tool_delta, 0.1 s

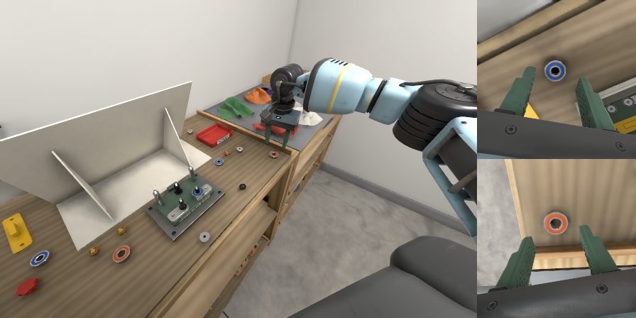R 132 353 490, 0 100 0, -87 0 49, 53. L -568 353 312, -4 98 17, 98 0 22, 49. Base. Camera 1290, 0 66 75, 100 0 0

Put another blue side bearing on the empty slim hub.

R500500500 L498500511 B500500500
